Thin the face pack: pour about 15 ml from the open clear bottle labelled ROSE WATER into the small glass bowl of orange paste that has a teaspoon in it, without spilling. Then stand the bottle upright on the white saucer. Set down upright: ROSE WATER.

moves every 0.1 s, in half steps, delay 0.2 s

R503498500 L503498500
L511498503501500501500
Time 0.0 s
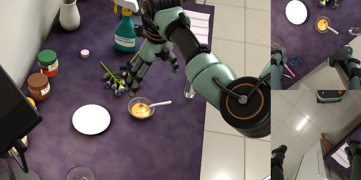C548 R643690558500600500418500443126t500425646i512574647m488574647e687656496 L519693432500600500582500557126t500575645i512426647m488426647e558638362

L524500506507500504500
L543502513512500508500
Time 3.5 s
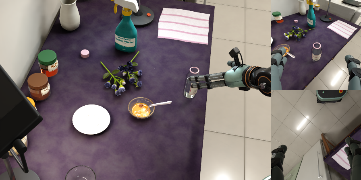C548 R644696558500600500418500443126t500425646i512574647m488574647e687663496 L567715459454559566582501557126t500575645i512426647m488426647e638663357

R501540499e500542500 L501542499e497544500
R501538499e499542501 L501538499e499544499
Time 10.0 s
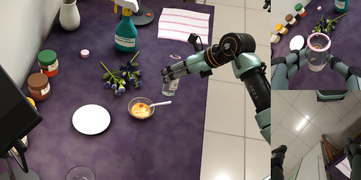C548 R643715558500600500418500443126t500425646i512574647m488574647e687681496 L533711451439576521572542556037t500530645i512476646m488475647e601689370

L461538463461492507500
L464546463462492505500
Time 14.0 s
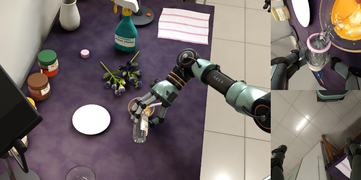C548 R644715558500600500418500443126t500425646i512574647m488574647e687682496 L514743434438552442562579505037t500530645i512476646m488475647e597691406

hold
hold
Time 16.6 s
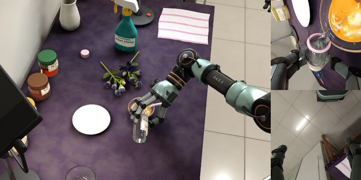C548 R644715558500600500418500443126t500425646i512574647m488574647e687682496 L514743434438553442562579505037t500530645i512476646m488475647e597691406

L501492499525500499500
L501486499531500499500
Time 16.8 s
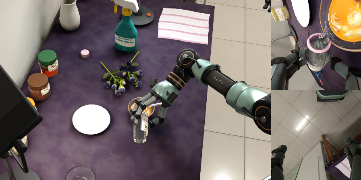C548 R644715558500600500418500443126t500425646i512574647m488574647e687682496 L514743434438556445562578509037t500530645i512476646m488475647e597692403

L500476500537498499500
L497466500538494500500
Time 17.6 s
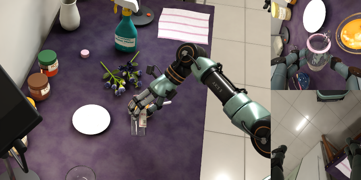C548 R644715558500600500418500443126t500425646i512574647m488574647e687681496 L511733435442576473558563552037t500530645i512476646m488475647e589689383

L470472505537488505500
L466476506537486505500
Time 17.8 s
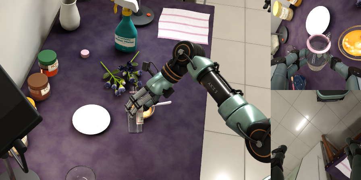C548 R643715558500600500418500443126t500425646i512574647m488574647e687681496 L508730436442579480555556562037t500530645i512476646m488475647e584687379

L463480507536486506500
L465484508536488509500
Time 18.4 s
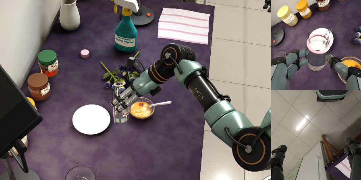C548 R643715558500600500418500443126t500425646i512574647m488574647e687681496 L496725439437578503541530586037t500530645i512476646m488475647e574679368

L461500509534488510500
L454506514531482513500
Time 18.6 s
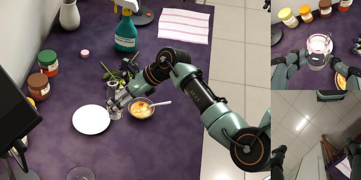C548 R643715558500600500418500443126t500425646i512574647m488574647e687681496 L492725440434574510535519592037t500530645i512476646m488475647e573677366

L447516515527480512500
L447532518516482507500
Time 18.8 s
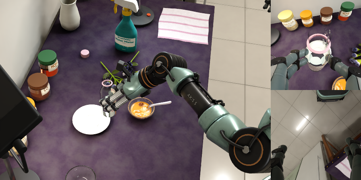C548 R643715558500600500418500443126t500425646i512574647m488574647e687681496 L487725441431570515530509595037t500530645i512476646m488475647e573678367

L454544517506486503500
L472542512
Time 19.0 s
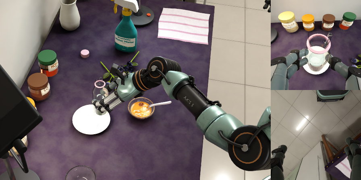C548 R643715558500600500418500443126t500425646i512574647m488574647e687681496 L481727443427566516523501597037t500530645i512476646m488475647e573680373

L492530503499498501500
L501514499
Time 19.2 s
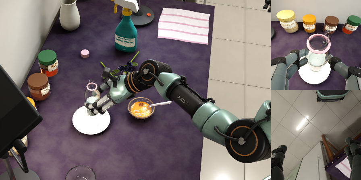C548 R643715558500600500418500443126t500425646i512574647m488574647e687681496 L476733445426566514518500598037t500530645i512476646m488475647e573681380

hold
hold
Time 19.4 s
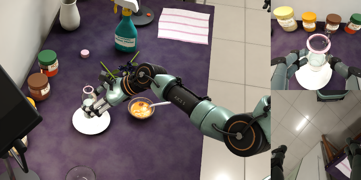C548 R643715558500600500418500443126t500425646i512574647m488574647e687682496 L475736445426566513518501598037t500530645i512476646m488475647e573682381

hold
hold
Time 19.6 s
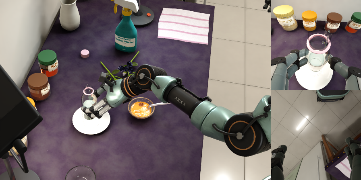C548 R643715558500600500418500443126t500425646i512574647m488574647e687682496 L475736445426566513518501598037t500530645i512476646m488475647e573682381

L503496500
hold
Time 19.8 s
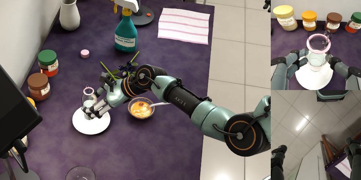C548 R643715558500600500418500443126t500425646i512574647m488574647e687682496 L475736445426566513518501598037t500530645i512476646m488475647e573682381

L506494500
hold
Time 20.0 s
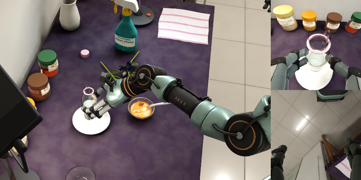C548 R643715558500600500418500443126t500425646i512574647m488574647e687681496 L475736445426566513518501598037t500530645i512476646m488475647e573682381

L503494500
hold
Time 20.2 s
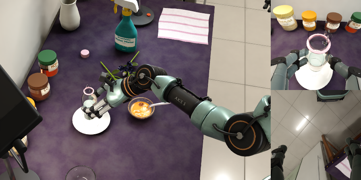C548 R643715558500600500418500443126t500425646i512574647m488574647e687681496 L475736445426566513518501598037t500530645i512476646m488475647e573682381

hold
L503498497
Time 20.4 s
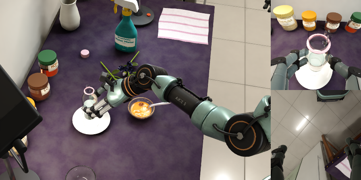C548 R643715558500600500418500443126t500425646i512574647m488574647e687681496 L475736445426566513518501598037t500530645i512476646m488475647e573682381

L506498494
L507500493
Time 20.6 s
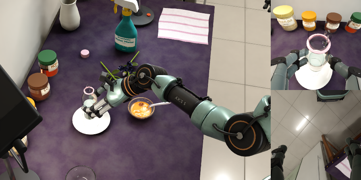C548 R643715558500600500418500443126t500425646i512574647m488574647e687681496 L475736445426566513518501598037t500530645i512476646m488475647e573682381

L505502491500500497500
L504502493
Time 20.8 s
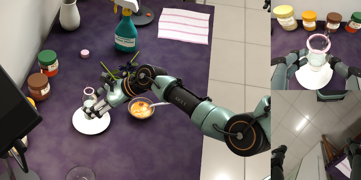C548 R643715558500600500418500443126t500425646i512574647m488574647e687682496 L475736444426566513518501598037t500530645i512476646m488475647e574682380

L504504496
L504506498
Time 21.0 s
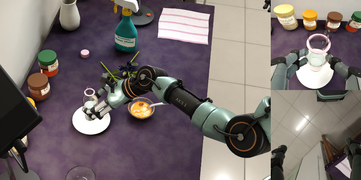C548 R643715558500600500418500443126t500425646i512574647m488574647e687682496 L476737444427567513518501598037t500530645i512476646m488475647e573682380

L504506498
R503498500 L503506500
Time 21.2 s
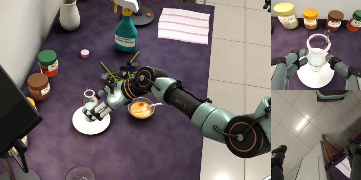C548 R643715558500600500418500443126t500425646i512574647m488574647e687682496 L476738443427567513518501598037t500530645i512476646m488475647e574682380

L503506500
L503506500
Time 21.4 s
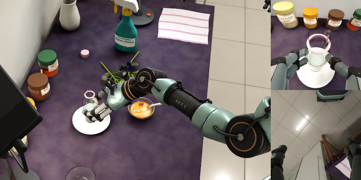C548 R643715558500600500418500443126t500425646i512574647m488574647e687681496 L476739443427567513518501598037t500530645i512476646m488475647e574682380

L504506498
L503496500
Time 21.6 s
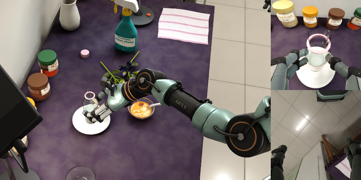C548 R643715558500600500418500443126t500425646i512574647m488574647e687681496 L476740443427567513518501598037t500530645i512476646m488475647e574682381

hold
L501496499
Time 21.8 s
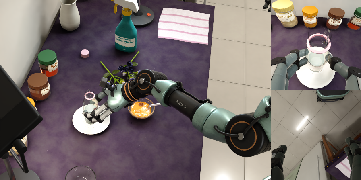C548 R644715558500600500418500443126t500425646i512574647m488574647e687681496 L476740443426566513518501598037t500530645i512476646m488475647e574682381

hold
hold
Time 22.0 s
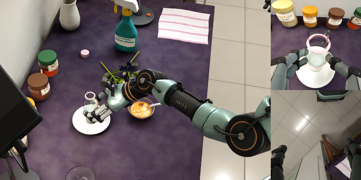C548 R643715558500600500418500443126t500425646i512574647m488574647e687681496 L476740444427567513518501598037t500530645i512476646m488475647e574682381

hold
Lt500475492i500519494m500520494
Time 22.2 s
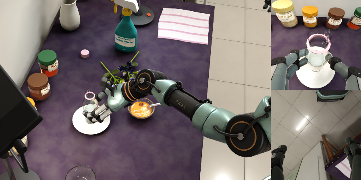C548 R643715558500600500418500443126t500425646i512574647m488574647e687681496 L476740443427567513518501598037t500530645i512476646m488475647e574682381

Lt500489497i500509498m500509498
Lt500501500i500499500m500499500
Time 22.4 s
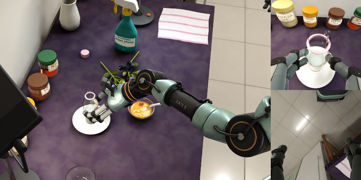C548 R643715558500600500418500443126t500425646i512574647m488574647e687681496 L476740443427567513518501598037t500530645i512476646m488475647e574682381

Lt500502500i500498500m500498500
Lt500502500i500497500m500497500
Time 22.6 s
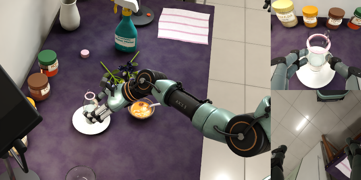C548 R643715558500600500418500443126t500425646i512574647m488574647e687681496 L476740443427567513518501598038t500530645i512476646m488474647e574682381

Lt500503500i500497500m500497500
Lt500509500i500489500m500489500
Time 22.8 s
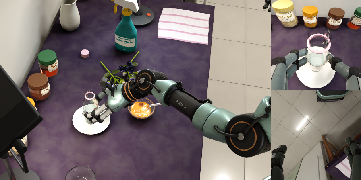C548 R643715558500600500418500443126t500425646i512574647m488574647e687681496 L476740443427567513518501598042t500532645i512474647m488473647e574682381

Lt500517500i500481500m500482500
Lt500519500i500478500m500479500
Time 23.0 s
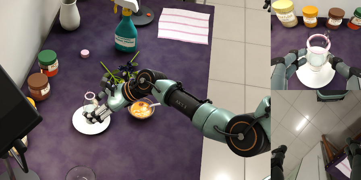C548 R643715558500600500418500443126t500425646i512574647m488574647e687681496 L476740443427567513518501598046t500534645i512472647m488471647e574682381

Lt500512500
hold
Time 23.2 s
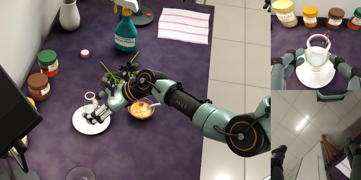C548 R643715558500600500418500443126t500425646i512574647m488574647e687681496 L476740443427567513518501598068t500545645i512460647m488459647e574682381

hold
hold
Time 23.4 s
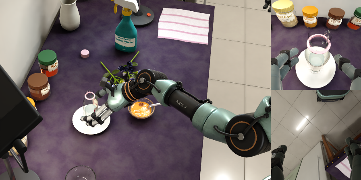C548 R643715558500600500418500443126t500425646i512574647m488574647e687681496 L476740443427567513518501598085t500552645i512450647m488450647e574682381

hold
hold
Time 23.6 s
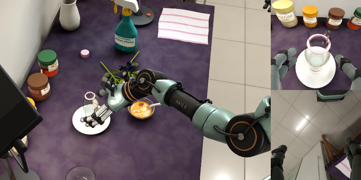C548 R643715558500600500418500443126t500425646i512574647m488574647e687681496 L476740443427567513518501598087t500553645i512449647m488449647e574682381

L511496497
L521492495
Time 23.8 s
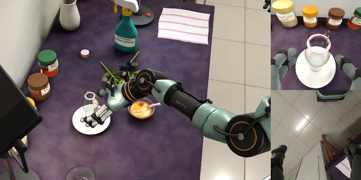C548 R643715558500600500418500443126t500425646i512574647m488574647e687681496 L476740443427567513518501598087t500553645i512448647m488449647e574682381

L537482493
L551470490
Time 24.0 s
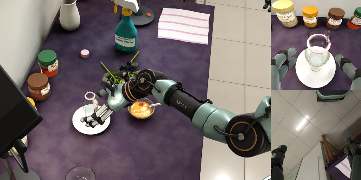C548 R643715558500600500418500443126t500425646i512574647m488574647e687681496 L477740443427567513518501598087t500553645i512448647m488449647e575683379

L559456487
L562444487
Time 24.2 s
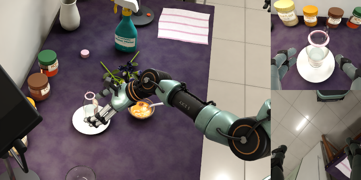C548 R643715558500600500418500443126t500425646i512574647m488574647e687681496 L481738443427567513518501598087t500553645i512448647m488448647e577683375

L556442490
L544446492
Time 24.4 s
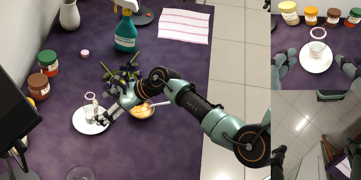C548 R644715558500600500418500443126t500425646i512574647m488574647e687681496 L488733441426567513518501598087t500553645i512448647m488448647e579682369

L531456494
L521466495
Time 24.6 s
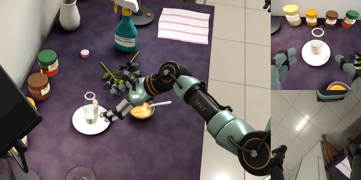C548 R644715558500600500418500443126t500425646i512574647m488574647e687681496 L493727440427567513518501598087t500553645i512448647m488448647e579680365

L514480497
hold
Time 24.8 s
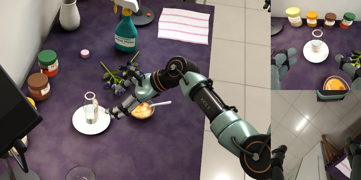C548 R644715558500600500418500443126t500425646i512574647m488574647e687681497 L496723440427567513518501598087t500553645i512448647m488448647e578679362

hold
hold
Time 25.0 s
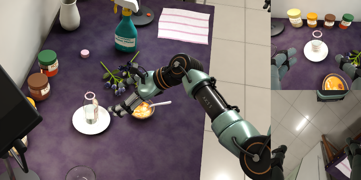C548 R643715558500600500418500443126t500425646i512574647m488574647e687681497 L497721439427567513518501598087t500553645i512448647m488448647e578678362

hold
hold
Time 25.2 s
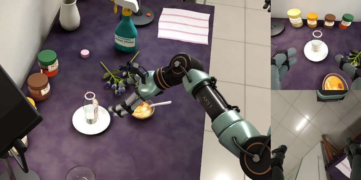C548 R643715558500600500418500443126t500425646i512574647m488574647e687681497 L497721439427567513518501598087t500553645i512448647m488448647e578678362

hold
hold
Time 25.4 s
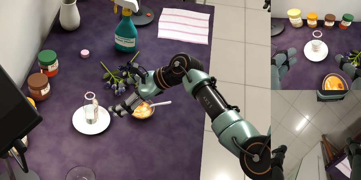C548 R643715558500600500418500443126t500425646i512574647m488574647e687681496 L497721439427567513518501598087t500553645i512448647m488448647e578679362

hold
hold
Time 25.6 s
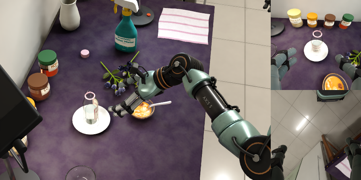C548 R643715558500600500418500443126t500425646i512574647m488574647e687681496 L497721439427567513518501598087t500553645i512448647m488448647e578679362

hold
hold
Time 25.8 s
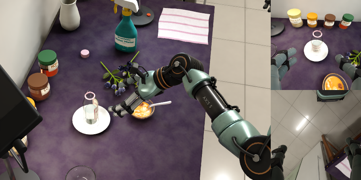C548 R643715558500600500418500443126t500425646i512574647m488574647e687681496 L497721439427567513518501598087t500553645i512448647m488448647e578679362

hold
hold
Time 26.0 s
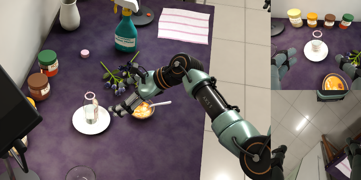C548 R643715558500600500418500443126t500425646i512574647m488574647e687681496 L497721439427567513518501598087t500553645i512448647m488448647e578679362

hold
hold
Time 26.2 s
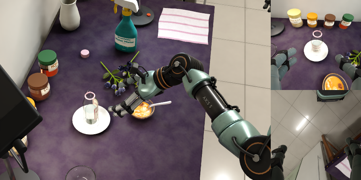C548 R643715558500600500418500443126t500425646i512574647m488574647e687681496 L497721439427567513518501598087t500553645i512448647m488448647e578679362

hold
hold
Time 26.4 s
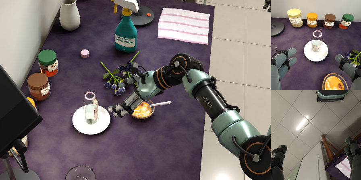C548 R643715558500600500418500443126t500425646i512574647m488574647e687681496 L497721439427567513518501598087t500553645i512448647m488448647e578679362

hold
hold
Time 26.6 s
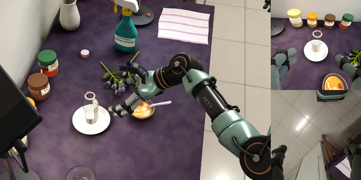C548 R643715558500600500418500443126t500425646i512574647m488574647e687681496 L497721439427567513518501598087t500553645i512448647m488448647e578679362

done
